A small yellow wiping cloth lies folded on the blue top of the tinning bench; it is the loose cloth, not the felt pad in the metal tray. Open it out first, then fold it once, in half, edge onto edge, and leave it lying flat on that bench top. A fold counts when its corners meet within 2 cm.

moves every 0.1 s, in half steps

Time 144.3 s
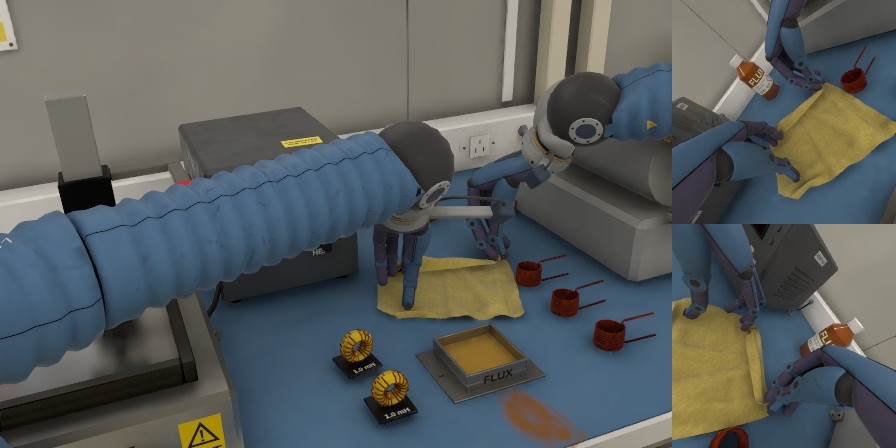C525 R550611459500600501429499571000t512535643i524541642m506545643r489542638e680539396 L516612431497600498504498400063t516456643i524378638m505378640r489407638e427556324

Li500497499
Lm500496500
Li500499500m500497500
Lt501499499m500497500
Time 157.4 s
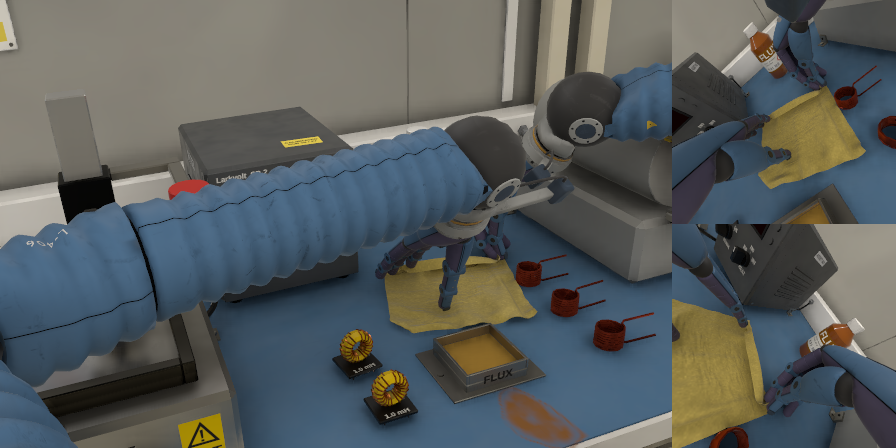C525 R550611459500600501429499571000t512535643i524541642m506545643r489542638e680539396 L529613420511599492541488410076t522425635i527340611m504328617r482337613e432557329

L500508497t500502501
L500506497t500501501
L496506499499502502500
L492504504497506500500t499502501
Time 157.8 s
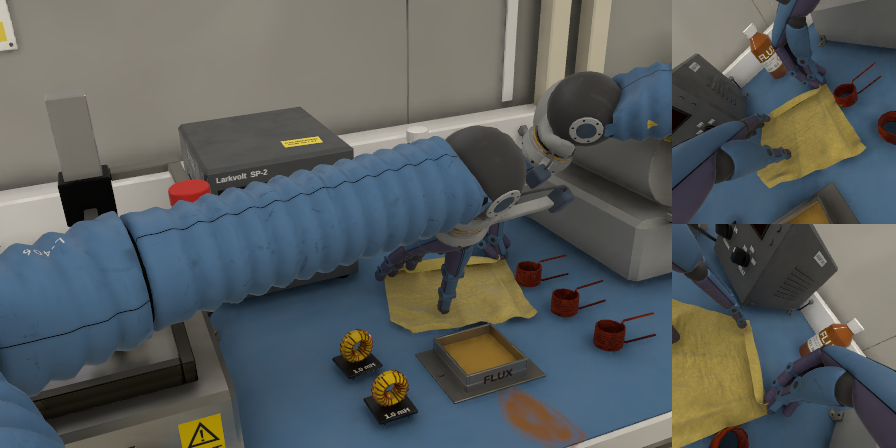C525 R550611459500600501429499571000t512535643i524541642m506545643r489542638e680539396 L529614420510599493540490409075t523424635i527340611m504328617r482337613e432557328

L485504508498510499500t498504502
L477504512498516499500t499503501
L473504514497518500500t499502501e491502489
L470504517497520500500t500501501e491502489
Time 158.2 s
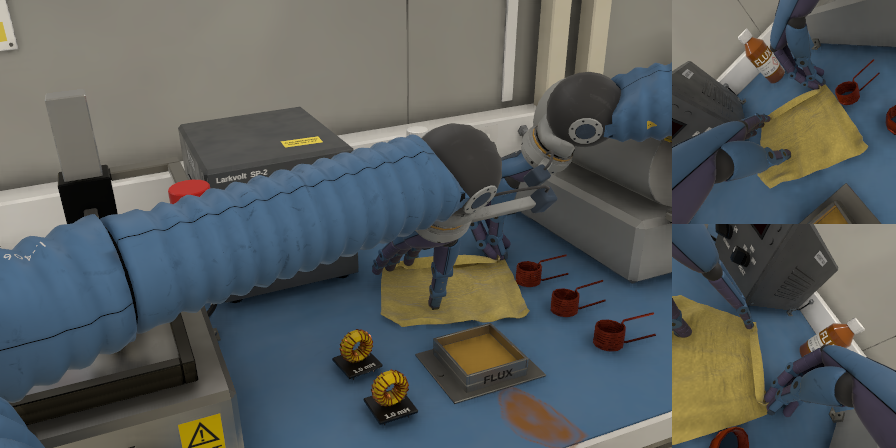C525 R550611459500600501429500571000t512535643i524541642m506545643r489542638e680539396 L525613422509599492530490405075t522423634i527340611m504328617r482337613e430557326

L476504516498518499500t500499500e494504492
L480504515498514499500t500501501
L484504510498510499500t499504502
L489504504498506499500
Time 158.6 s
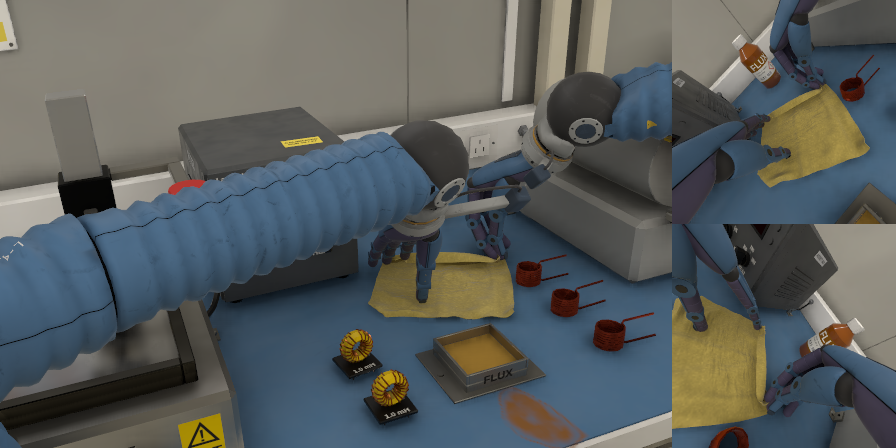C525 R550611459500600501429499571000t512535643i524541642m506545643r489542638e680538395 L521614426509599491519490402074t523423634i527340611m504328617r482337613e428557324

L494504501497504500500t499505502
Lt498505502
Lt498503502
Lt499497499
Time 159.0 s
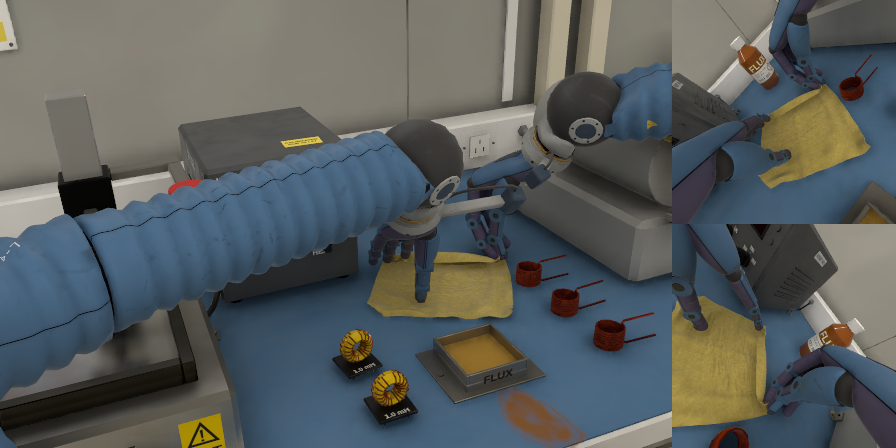C525 R550611459500600501429499571000t512535643i524541642m506545643r489542638e680538395 L521613426508599491517489402076t522424634i527340611m504328617r482337613e428557324

hold
L496502499493502499500t500498499
L494496501487506497500t500505502
L497496500487506497500t500507503
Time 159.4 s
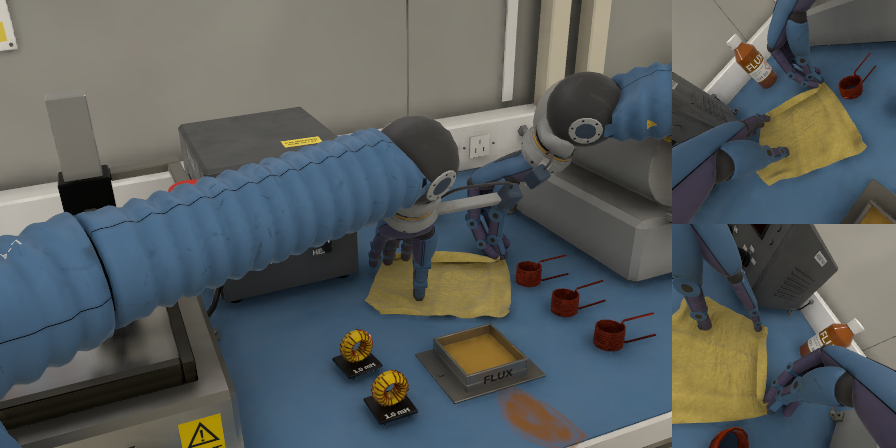C525 R550611459500600501429499571000t512535643i524541642m506545643r489542638e680538395 L520613426509599487515485402072t522420633i527340611m504328617r482337613e428557325

L498498499t500505503
Lt500502501
Lt500501501
hold
Lt497515507
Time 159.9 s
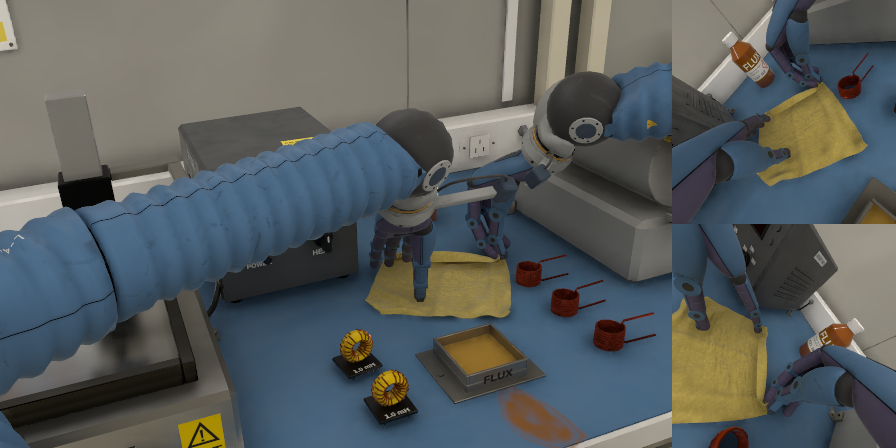C525 R550611459500600501429499571000t512535643i524541642m506545643r489542638e680538395 L520613426509598484514483402073t523422634i527340611m504328617r482337613e429557325

Lt496518508
Lt496518507
Lt497515506
Lt499509503
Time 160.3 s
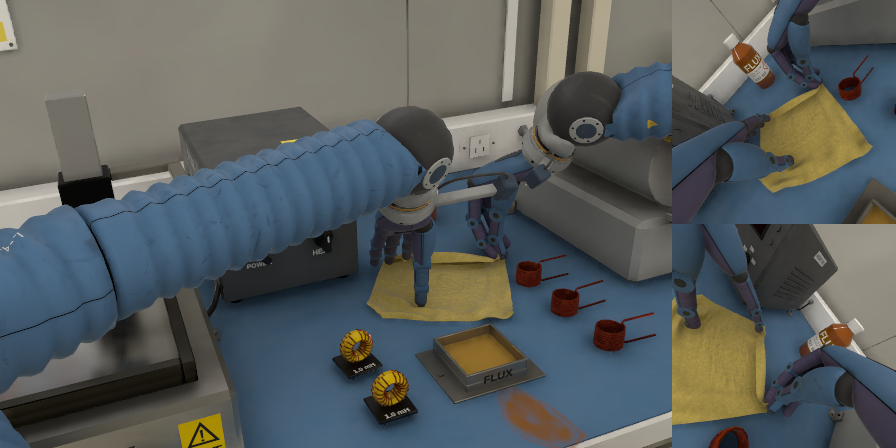C525 R550611459500600501429499571000t512535643i524541642m506545643r489542638e680538395 L520612427509598484514483402086t520434639i527340611m504328617r482337613e429556325

Lt501498499
Lt501497499
hold
Lt501497499
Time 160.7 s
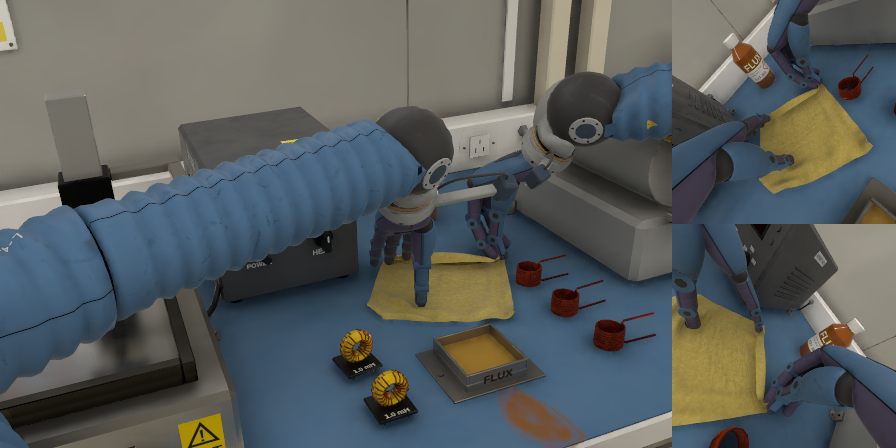C525 R550611459500600501429499571000t512535643i524541642m506545643r489542638e680538395 L520612426509598484514483402084t521433639i527340611m504328617r482337613e429556325

Lt500497499
Lt500497499
Lt500497499
Lt499503501
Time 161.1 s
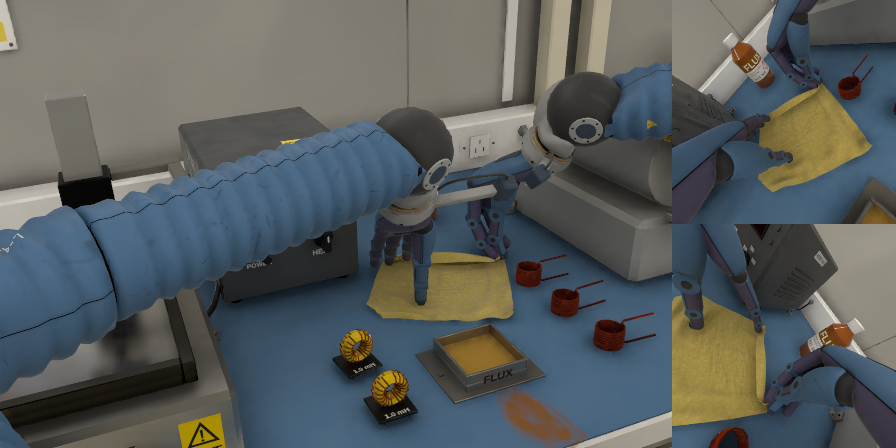C525 R550611459500600501429499571000t512535643i524541642m506545643r489542638e680538395 L520613426509598484514483402080t521428637i527340611m504328617r482337613e429557325

L498502499497500500500t498511504
L496500499494500501500t498513505
L497500497t498508504
Lt499504502
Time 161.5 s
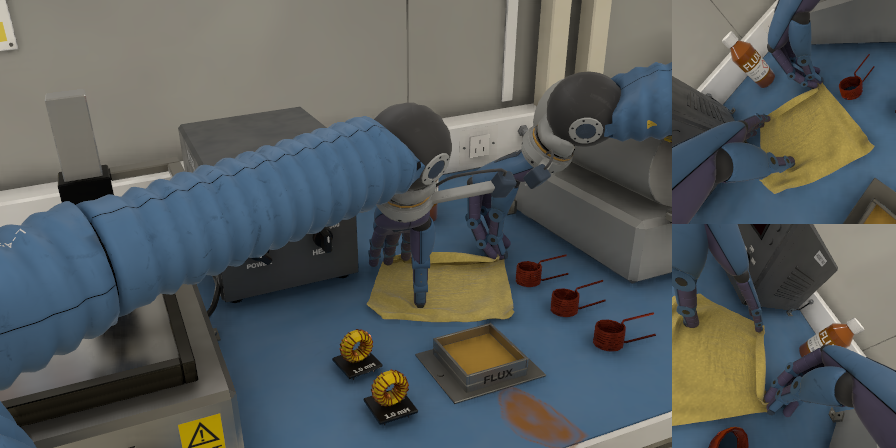C525 R550611459500600501429499571000t512535643i524541642m506545643r489542638e680538395 L520612427509598482514481403087t520435640i527340611m504328617r482337613e429556326

hold
Lt499503501
Lt499507502
L500502497497500500500
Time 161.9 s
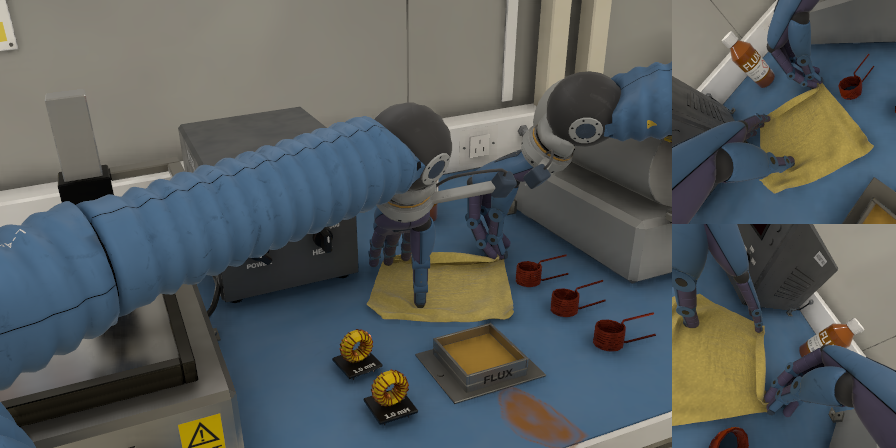C525 R550611459500600501429499571000t512535643i524541642m506545643r489542638e680538395 L520612427509598482514481403087t520436640i527340611m504328617r482337613e429556326

L500502497496500499500t499503501
Lt500499500
Lt500497500
Lt500499500
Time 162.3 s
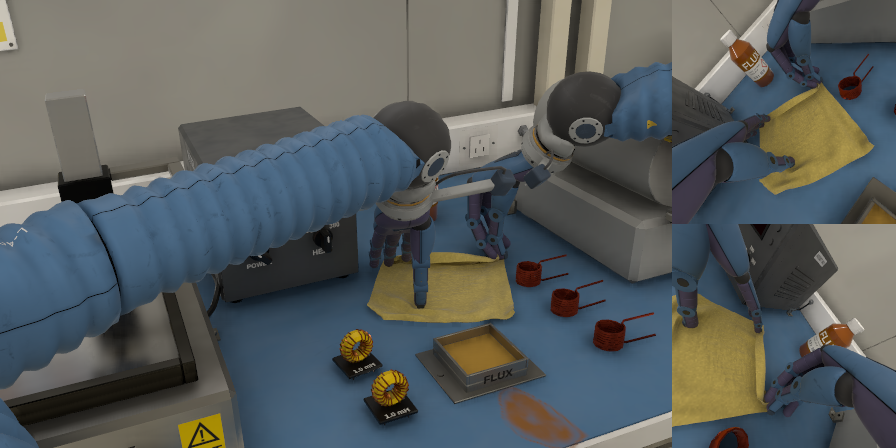C525 R550611459500600501429499571000t512535643i524541642m506545643r489542638e680538395 L520612426509598481514480403087t520436640i527340611m504328617r482337613e429556326

Lt499504501
Lt500499499
Lt497519505
Lt499526507
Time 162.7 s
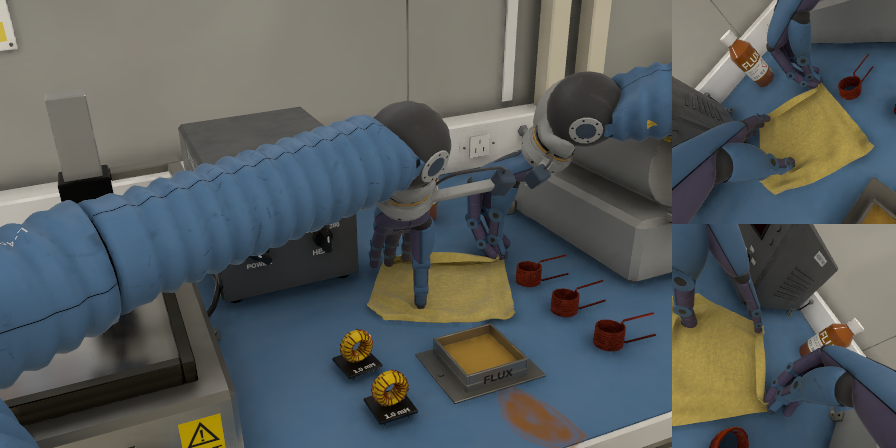C525 R550611459500600501429499571000t512535643i524541642m506545643r489542638e680538395 L520612427509598481514480403092t519441641i527340611m504328617r482337613e429556326

hold
Lt501526505
Lt500524503
Lt499515502
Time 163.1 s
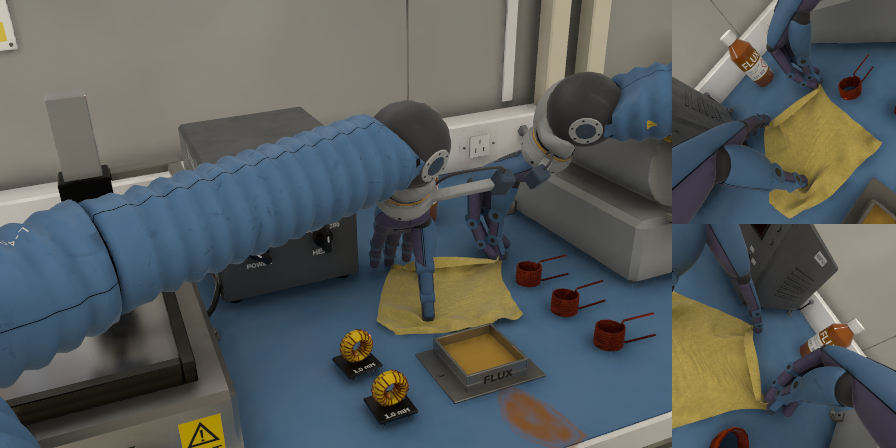C525 R550611459500600501429499571000t512535644i524541642m506545643r489542638e680538395 L520612427509598481514480403116t521470648i527340611m504328617r482337613e430556326

Lt497503500
hold
Lt494496499
L497502497t496496500
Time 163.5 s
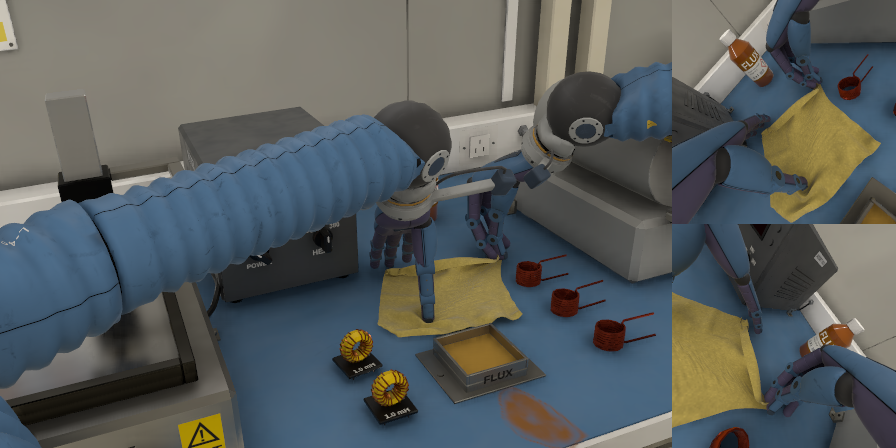C525 R550611459500600501429499571000t512535644i524541642m506545643r489542638e680538395 L520612426510598481514479403116t519469647i527340611m504328617r482337613e430556326

Lt498497500
Lt500497500
Lt499500499
Lt498502499
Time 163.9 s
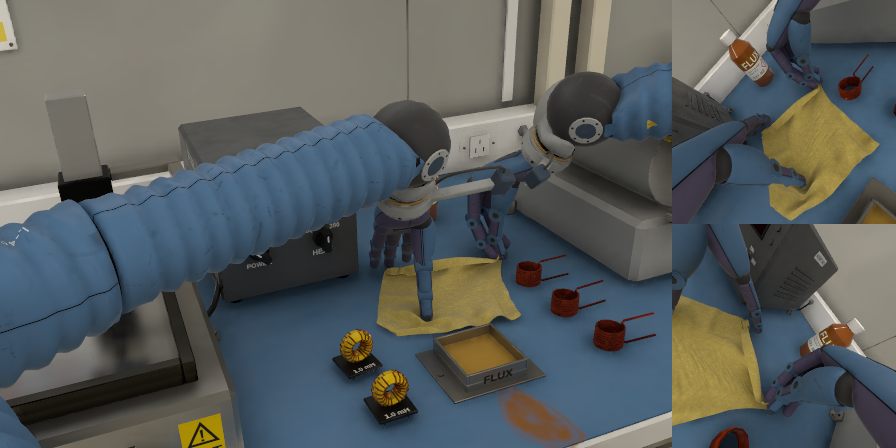C525 R550611459500600501429499571000t512535644i524541642m506545643r489542638e680538395 L520612427510598481514479403116t519465647i527340611m504328617r482337613e430556326

Rt504523497i496490494m499493496r500502500 Lt497505499
R497496500t503508500i499503498m500504498r500509500 Lt495515499
R496494502t502489501i500519501m500512499r500521500 Lt494521499
R496496502t502480501i500521501m500518500 Lt495520498
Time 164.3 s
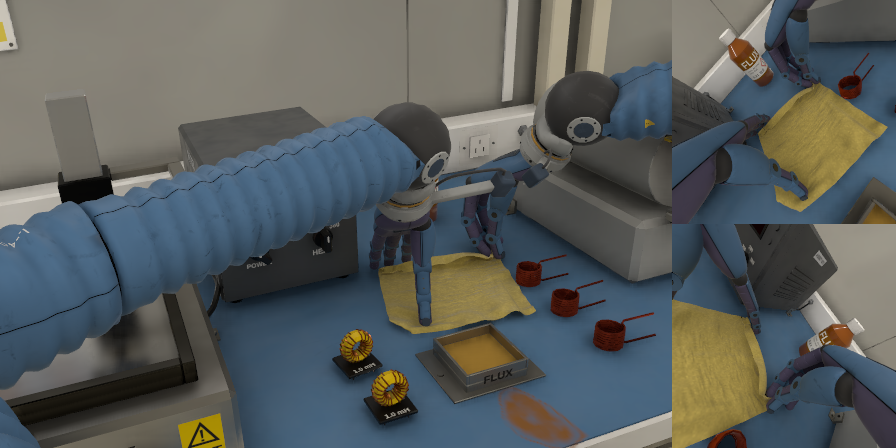C525 R549611460500600501429499571007t514532644i524553643m506554642r489556638e679538396 L520613427509598481514480403116t513482646i527340611m504327617r482337613e430556326

R494496501t502477500i500519500m500515500r500510499 Lt499513498m500501501
R494496501t500489500i499510499m500510500r500508500 Lt502504498m500502502
R494496501t500497500i499504499r500506500 Lm500502503
R493496502 Lt501498500m499503503
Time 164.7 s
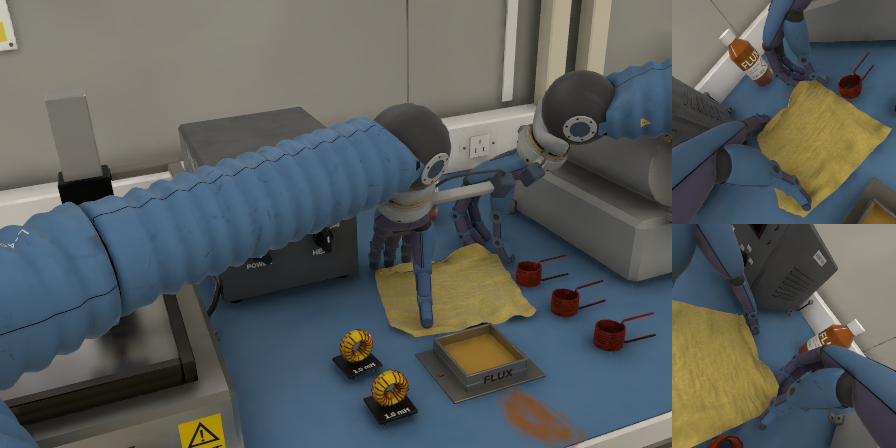C525 R549611460500600501429500571037t515515645i523567642m506567642r489567638e678538396 L520613427509598481514480403116t515488644i527340611m505327617r482337613e429556326

R493496502 Lm499503504
R493496502
R496496502 Lm498503503
R496496502 Lm498502502
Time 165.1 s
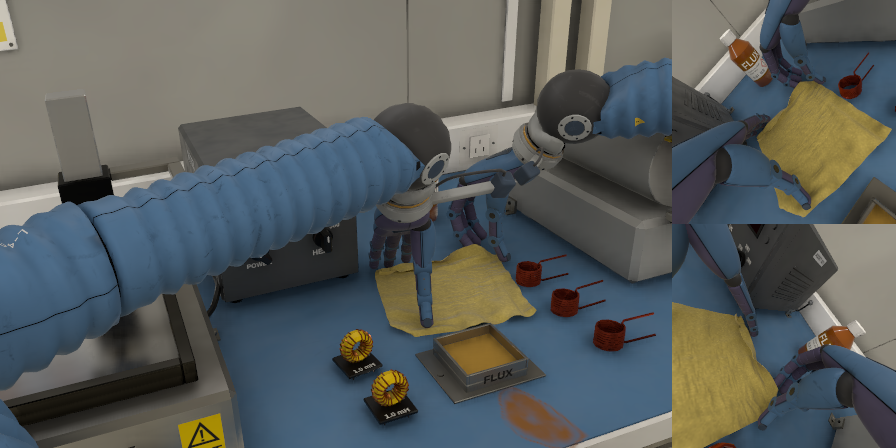C525 R548611461500600501429500571037t515515645i523567642m506567642r489568638e677538396 L520613427509598481514480403116t514488644i527340611m504328618r482337613e429556326

R496498502 Lm498500499
R493496502 Lm499500500
R494496501
Lm500501501
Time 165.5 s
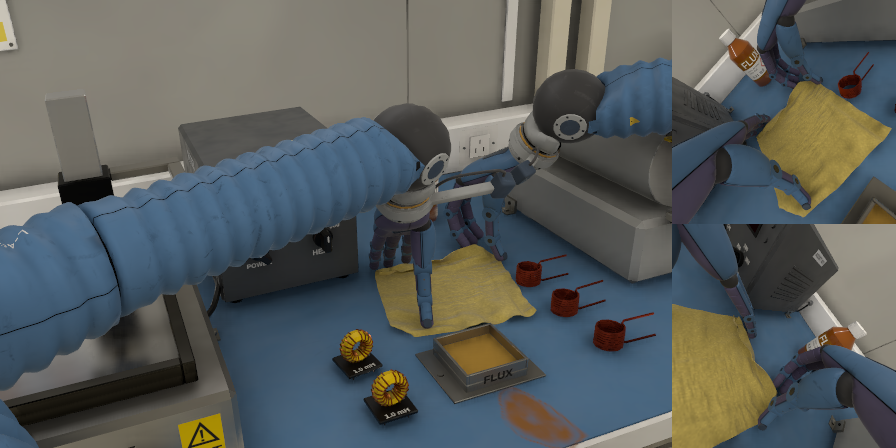C525 R547611462500600501429500571037t515515645i523567642m506567642r489568638e676539397 L520613426509598481513480403116t514488644i527340611m504327617r482337613e429556326

Lm501502502
hold
Lm501502503
R496490502 L498488496500500500500
R487474510 L499470494
R481462505500496500500 L495456488503506503500
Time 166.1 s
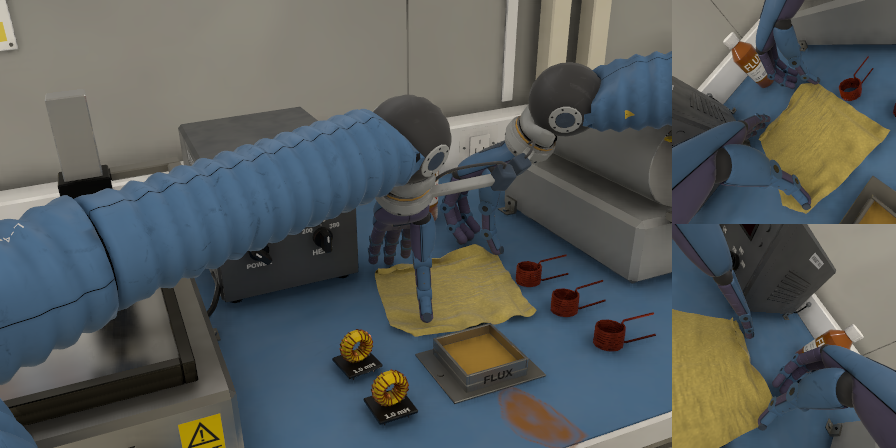C525 R545608464500600501429500570037t515515645i523567642m506567642r489568638e675538397 L520609426509598481513480403116t514488644i527340611m505329620r482337613e429555326

R480456483500490500500 L487456471512514507500m500499499e477478478
R483460465500486500500 L481464461518518510500m499499498
R485466462500484500500 L481470461516518508500m499499498
R489478473500488500500 L486478473510512506500
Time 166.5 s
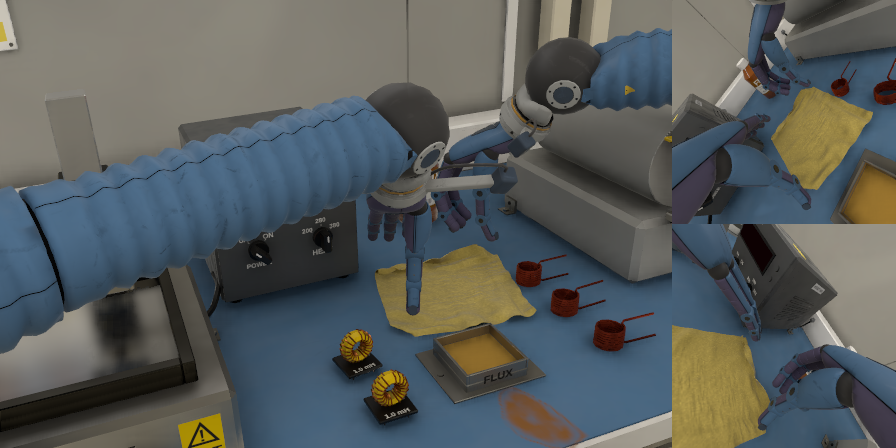C525 R542601458500600501422499563037t515515645i523567642m506567642r489568638e674535397 L516602420501600492502492400116t514488644i527340611m504328618r482337613e423551319

R496490486500494500500 L495490488505506504500
hold
hold
hold
Lt501498501i500501502m500501501
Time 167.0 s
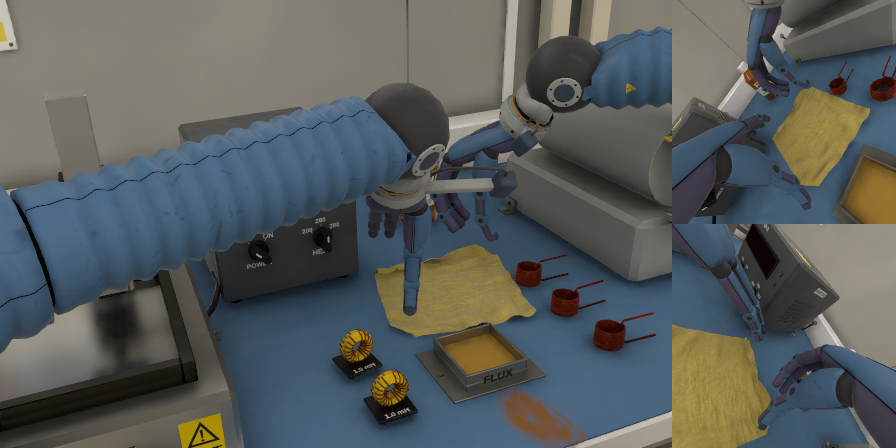C525 R541601457500600500421500562037t515515645i523567642m506567642r489568638e675535397 L516602419499600493500493400116t514488644i527340611m504328617r482337613e421550318

Lt506483503i501508508m500522518r500509509
Lt515451495i502524521m501595527r503557529
Lt517434474i503530523m501635481r507618507
Lt513444465i501531520m501608434r509620446
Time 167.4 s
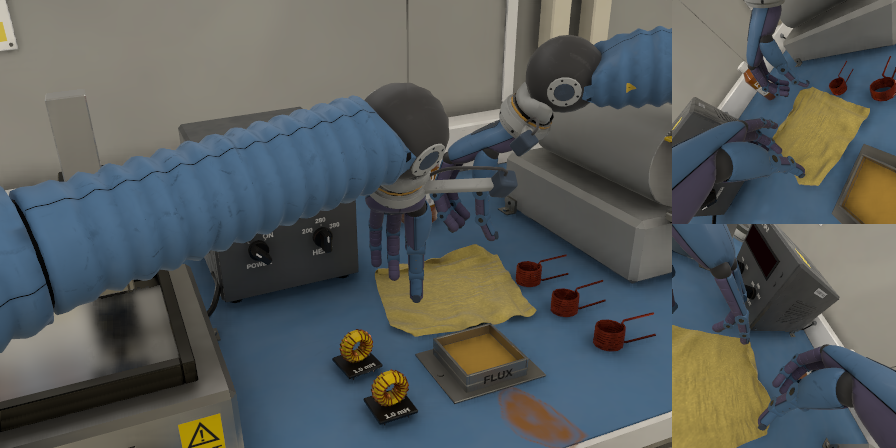C525 R541601457500600500421500562037t515515645i523567642m506567642r489568638e675535397 L515602419499600493501493400034t529443640i530361631m505427642r485403642e421550318

R498496496 Lt506467468m501543427r507569421
Lt501495483i500511505
Li500504502
Li500503501m500500496r500499495
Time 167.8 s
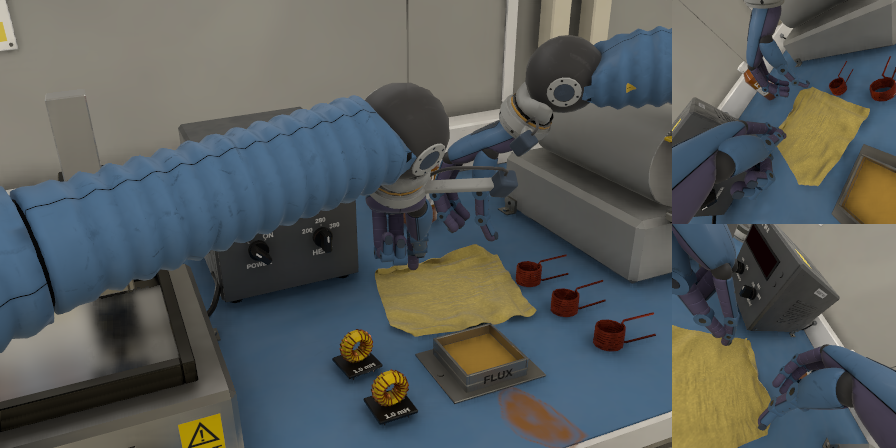C525 R541601457500600500421500562037t515515645i523567642m506567642r489568638e675535397 L516602419499600493501493400000t535401611i530381641m506470569r492472563e421550318

Rt504502500i500504501 Lm500500498
Rt533518498i501521503m500514505r500505502 Lt500503499
Rt558545484i503556495m500548507r499522506
Rt556569463i503572481m499578494r496558499
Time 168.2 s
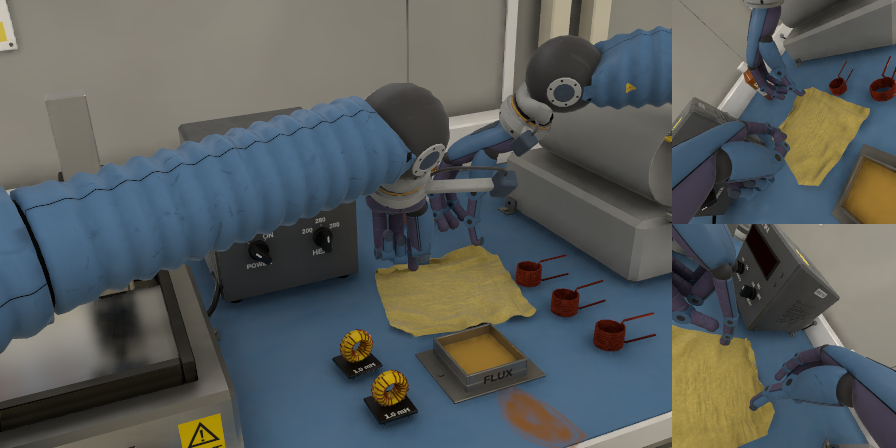C525 R541601457500600500421500562041t550534642i525593645m506586649r489576641e675535397 L516602419499600493501493400000t535410607i529382642m506470567r492472561e421550318

Rt522577448i502562472m498578477r494577481
Rt497556456m498553471r494562474
Rt487530476m499524481r497528482
Rt489511493i500506494m500501499r499512490
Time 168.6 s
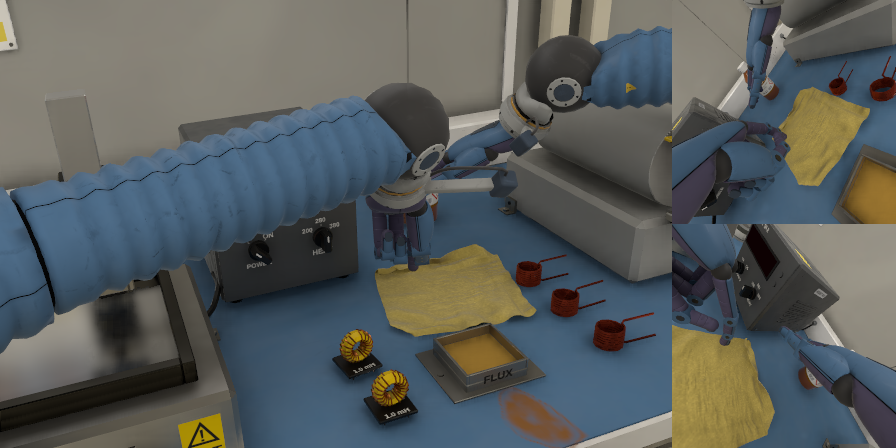C525 R541601457500600500421500562034t575611588i527654618m504666624r483653622e675535397 L516602419499600493501493400000t535410606i529382642m506470567r492472561e421550318

Rt493499506i501496505m500467521r500496503
Rt488489515i502483515m500406522r503441524
Rt481481519i503473520m501373472r507381498
Rt472479514i502473517m501405426r508386445
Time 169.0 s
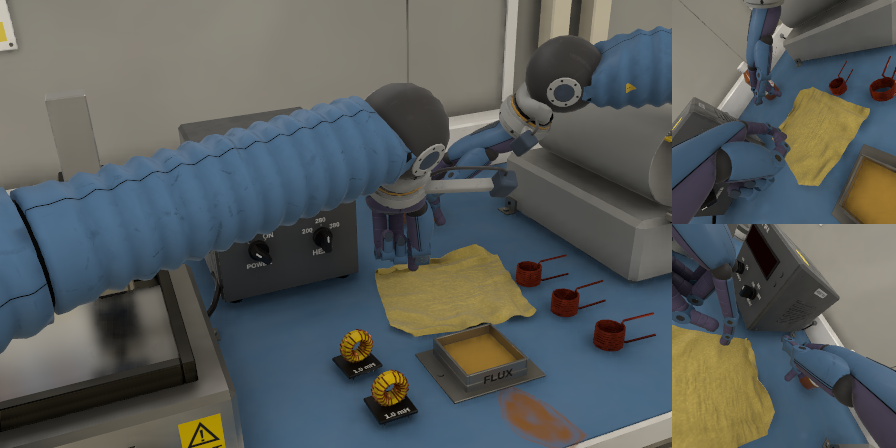C525 R541601457500600500421500562000t558606600i529639631m504569641r484590641e675535397 L516602419499600493501493400000t535410606i529382642m506470567r492472561e421550318

Ri501481510m501460432r508439420
Rt487494500i500488506r502489447
R498496499t496496501m500500492
Rt498498501m500501494
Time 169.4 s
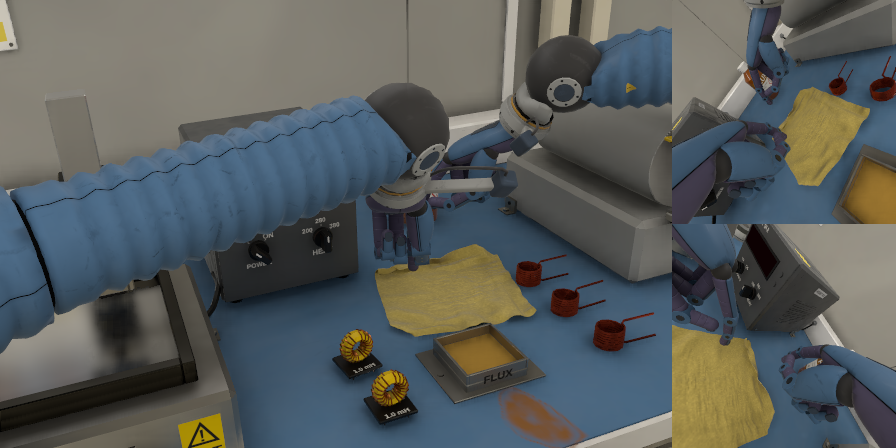C525 R541601457500600500421500562000t536592606i530619641m505529572r491529562e674535397 L516602419499600493501493400000t535410606i529382642m506470567r492472561e421550318

R493498489t499498501 L495502488503502500500
R482504475502500501500 L486514470508510499500
R469510456503498503500e482504506 L479526454514516499500
R458514441505498504500e482504506 L474534444520518498500
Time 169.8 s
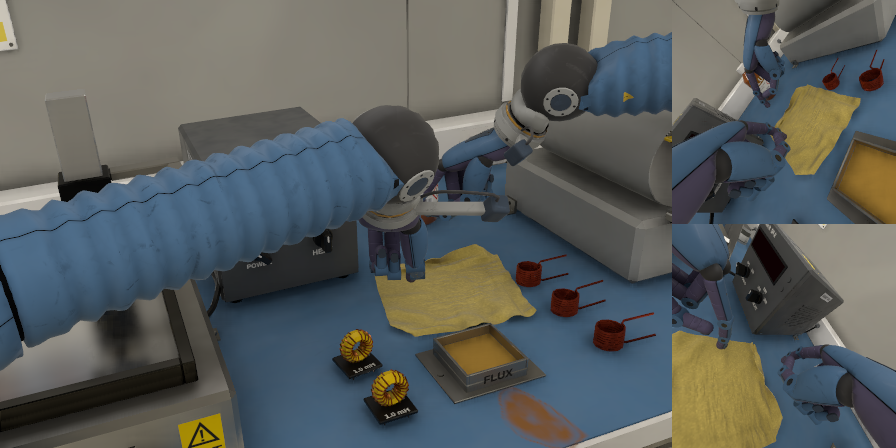C525 R538602452499600501421498561000t535590607i530619642m505530568r491529561e673535397 L513605414499600499494499400000t535410606i529382642m506470567r492472561e416554311

R454518436505498507500e478510508 L478536451517516498500
R454522436505498507500 L489536473508510499500
R463524451 L498530493e496518492
R481534473 L501524498e502512501
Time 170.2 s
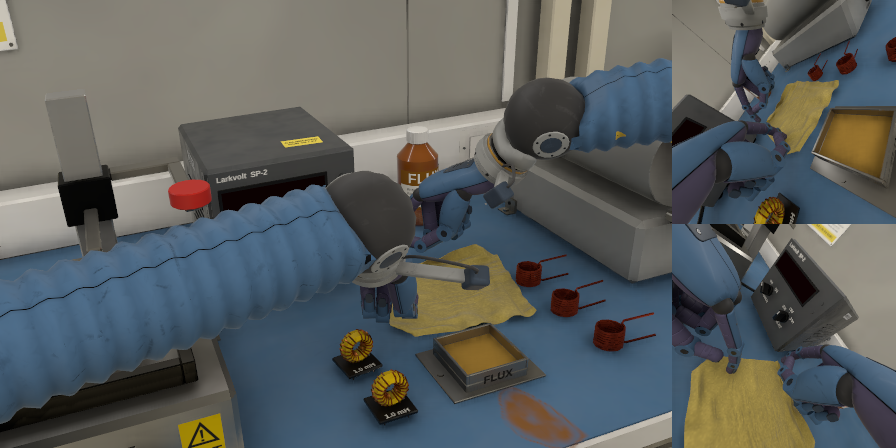C525 R529606441495600505420493560000t535590607i530618642m505530568r491529561e670537399 L510613408500600507486507401000t535410606i529382642m506470567r492472561e410560303

R495536493 L500512500e503508503
R501530498 L501506498
R499510504502500501500
R499506507 Li500503502
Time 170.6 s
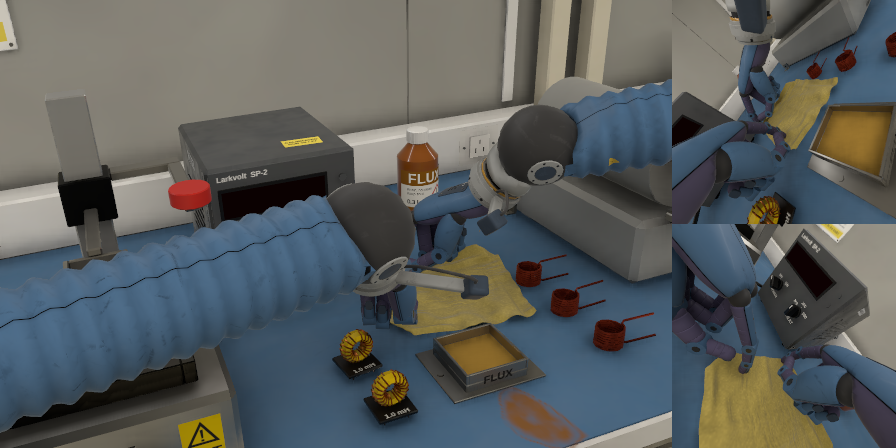C525 R527614440495600505420493560000t535590607i530618642m505530568r491529561e668540399 L510615408501600508486508401000t535410606i530380641m506470567r492472561e410560303

R499500507
R500496503 L500502497i500504502
Li500505502
R501496498 L501496498500500500500
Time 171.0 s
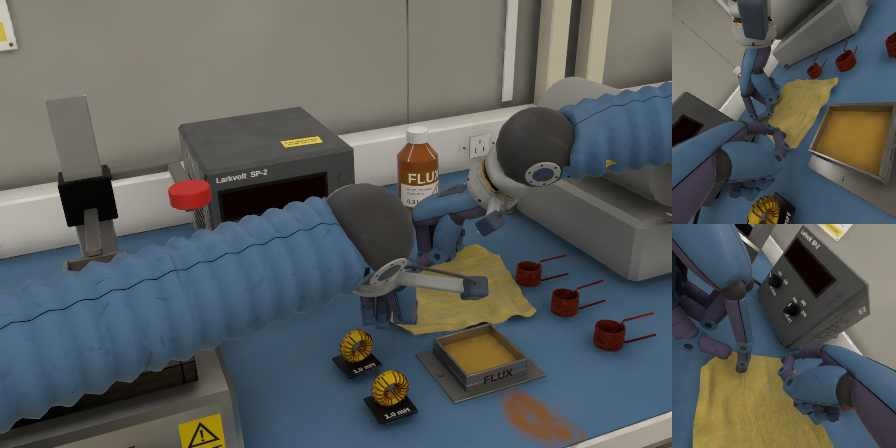C525 R527614441495600505420493560000t535590607i530618642m505530568r491529561e668540399 L510615408501600508486508401000t535410606i530379641m506470567r492472561e410560302

Li500506502
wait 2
Li499502501
hold
R502498501 L500502497
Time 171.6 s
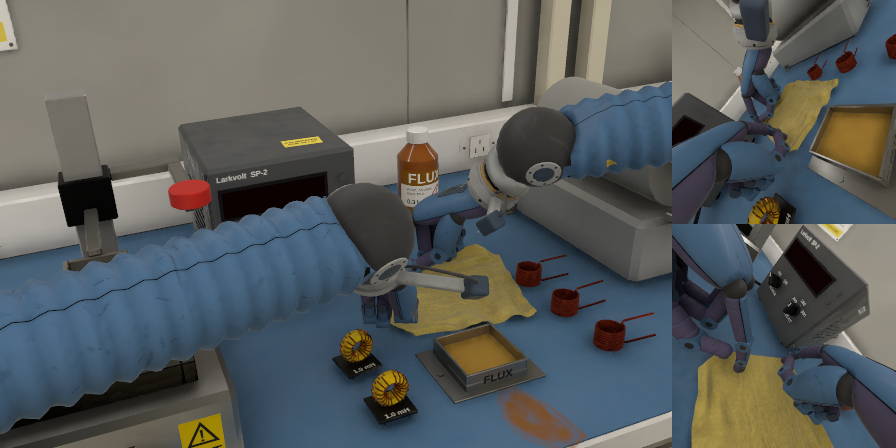C525 R527614441495600505420493560000t535590607i530618642m505530568r491529561e668540399 L510614409501600509486509401000t535410606i530383643m506470567r492472561e410560302

R505498504 L500506497i499502500
R502498507497500500500 L498506499
R501498508
R498498509 L500504500
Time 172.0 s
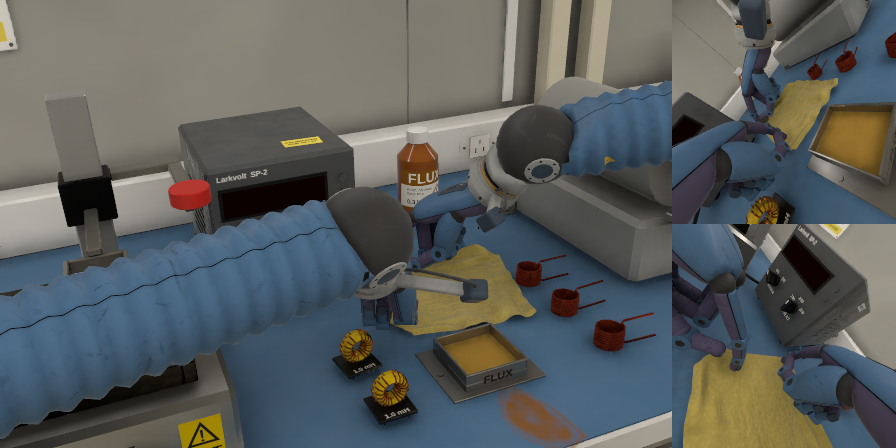C525 R527614443494600504420493560000t535590607i530619642m505530568r491529561e668540399 L510615409501600510486510401000t535410606i529382641m506470567r492472561e410561302

R499498510
R498500509 Li500503501
R498500506
Ri499500500
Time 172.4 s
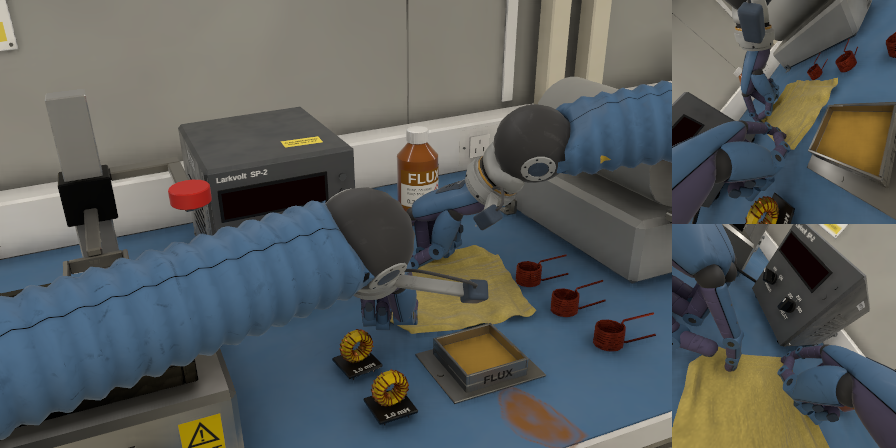C525 R527615444494600504420493560000t535590607i531618642m505530568r491529561e667541400 L510615409501600510486510401000t535410606i529381641m506470567r492472561e410561302

R500498500501500498500 Li500504502
hold
Ri498500500
Li500505502
hold
R502498501i499500501 Li500506503
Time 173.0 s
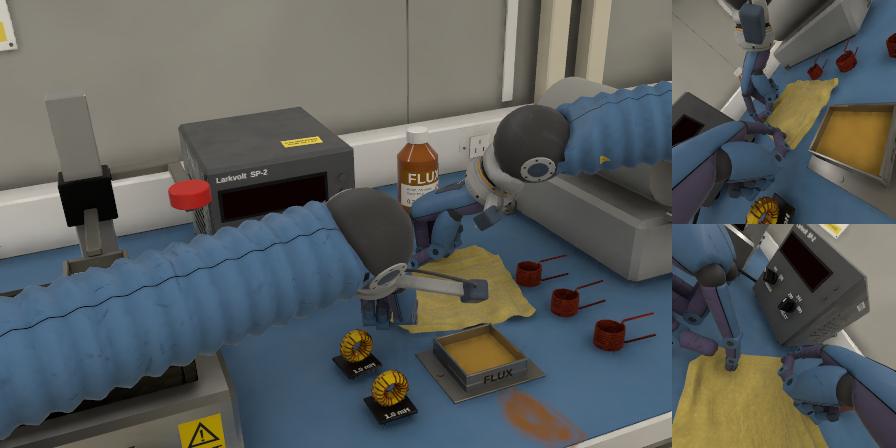C525 R527615445494600504420493560000t535590607i530618642m505530568r491529561e667541400 L510615409501600510486510401000t535410606i529380641m506470567r492472561e410561302

R500498503 L500506497
R501498506
R498500509 Li500507502
R497500513
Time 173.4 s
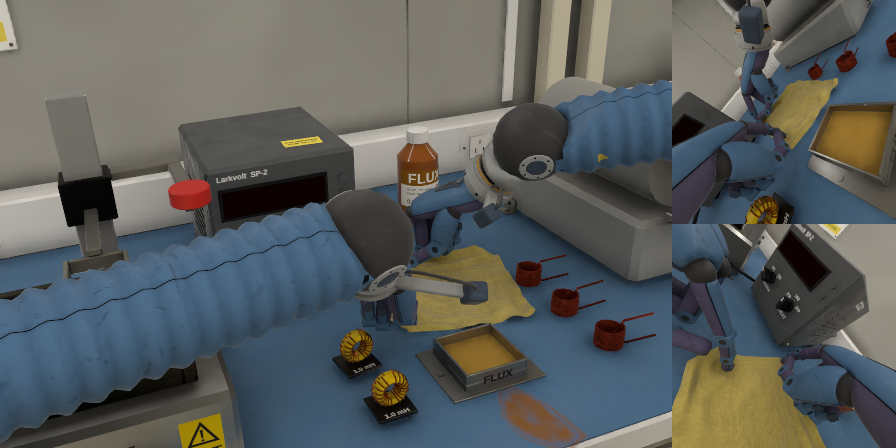C525 R527614446494600504420493560000t535590607i530618643m505530568r491529561e667541400 L510615409501599510487510401000t535410606i530379641m506470567r492472561e410561302

R497500516i498500500 Li500508503
R496500517i498501499 Li500509503
R496500517i498501499 Li500510503
R497500516 Li500510503
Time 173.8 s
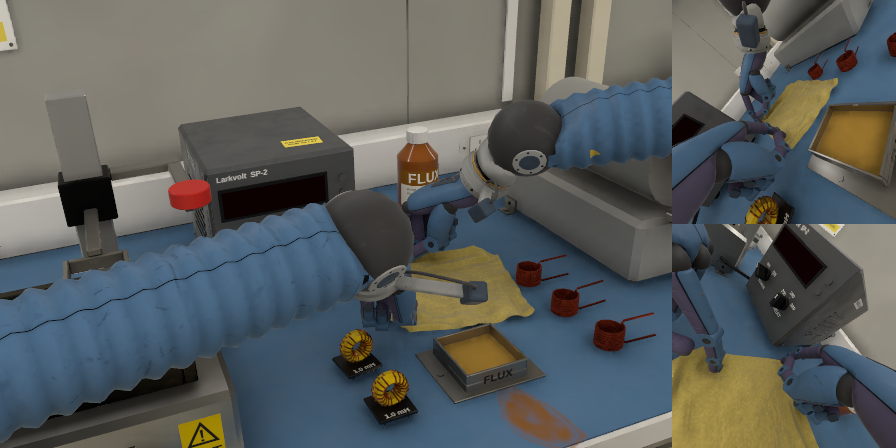C525 R526614450494600504420493560000t535590607i529618642m505530568r491529561e665541400 L510615409501599510487510401000t535410606i530379641m506470567r492472561e410561302

R497500516i498502499 Li500511504
R497498513 Li500511504
R500498513 Li500512504
R499500510
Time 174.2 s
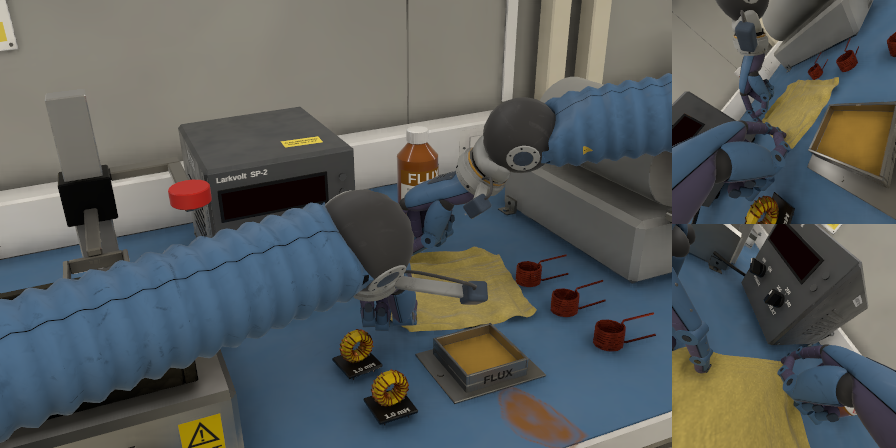C525 R525615453494600504420493560000t535590607i529618642m505530568r491529561e664542400 L510615409501599510487510401000t535410606i530380641m506470567r492472561e410561302

Li499513504
hold
R501498498 Li499512504
Li499512504
R507486501
R516470503500498500500i500500501
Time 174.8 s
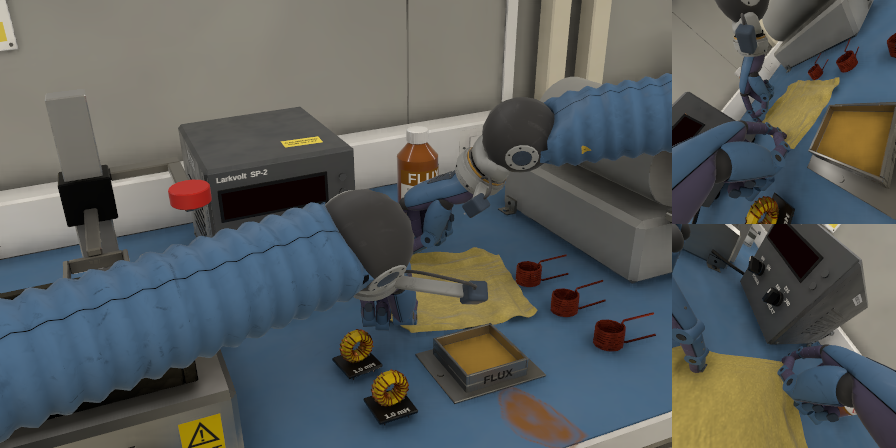C525 R526614453494600504420493560000t535590607i528619641m505530568r491529561e664542400 L510615409502599511487511401000t535410606i530381642m506470567r492472561e410561302

R531458503500496500500 Li499512504
R547458500500494500500i501499500e537484490
R551464498500494500500i501499500
R544472500500496500500
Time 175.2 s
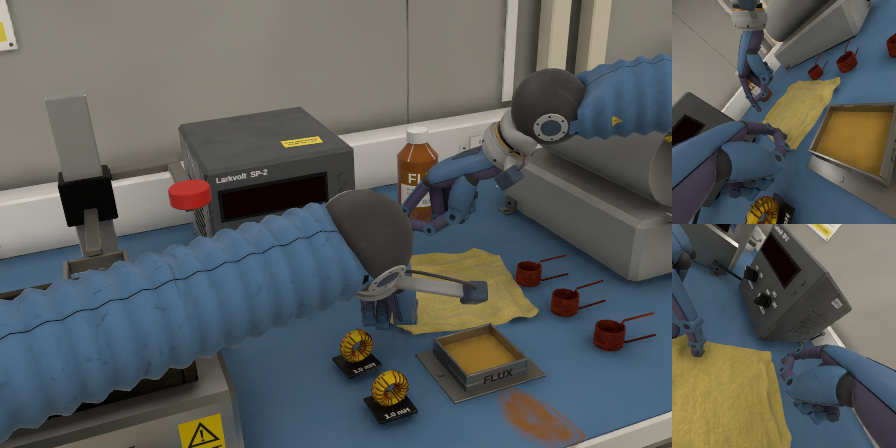C525 R534606454494600504418493557000t535590607i529618642m505530568r491529561e672538398 L510615409502599511487511402000t535410606i530383642m506470567r492472561e410562302

R527480499
R510490498498498499500
R501496498 Li499510503
hold
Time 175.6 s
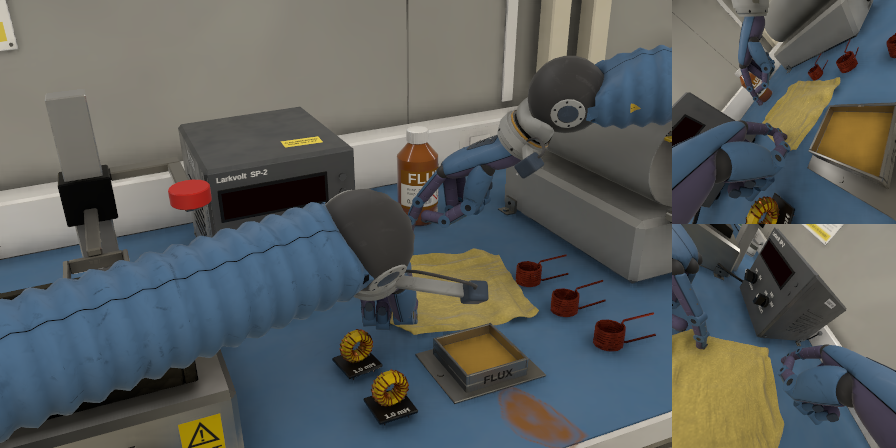C525 R538604454494600504417493555000t535590607i529618642m505530568r491529561e675537397 L510615409502599511487511402000t535410606i530383642m506470567r492472561e410562302

Li499509503
hold
Li499508503
R501498498
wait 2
R502496501 L500504497i499508502
R515488510499504502500 L501486498i499507502
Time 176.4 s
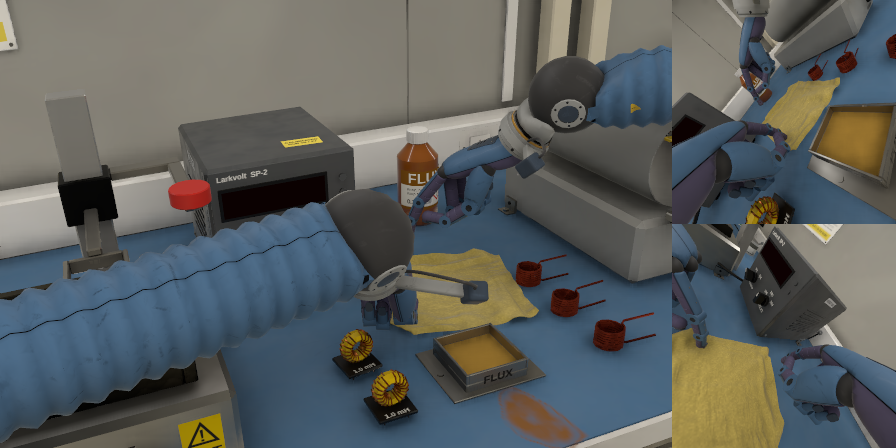C525 R538604454494600504417493555000t535590607i529618642m505530568r491529561e676537397 L510615409502599511486511402000t535410606i529383643m506470567r492472561e410562302

R529480519497508500500 L503466505495500503500
R532476524494514501500 L510452529495500506500e523464538
R530480523490522502500 L516450552497500510500i501494498
R528484523489526504500 L520458569496500515500i501493498
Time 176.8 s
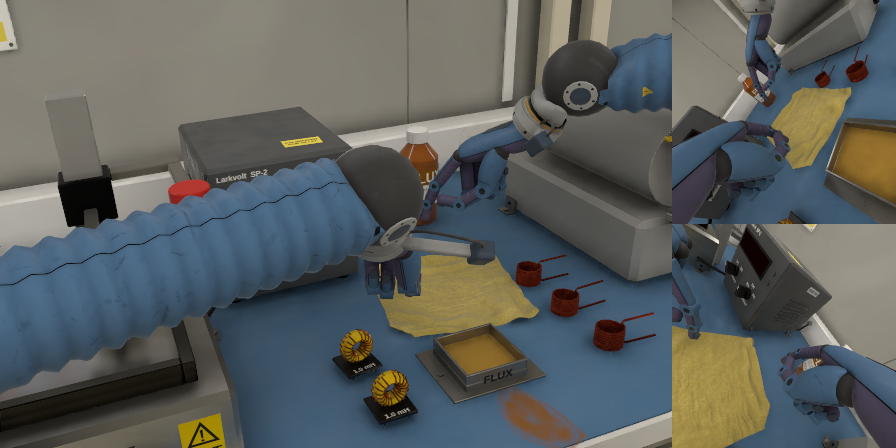C525 R544601458494600501422495562000t535590607i529618642m505530568r491529561e679536395 L511608413499600508486508401000t535410606i528390644m506470567r492472561e414555308

R525490523490528502500 L521468575496502515500i501494498
R522490521490528502500 L520470576497502513500i500497499
R518490515490524502500 L517474577498500512500e560476566
R511490509494514501500 L510484579498500509500e558482559
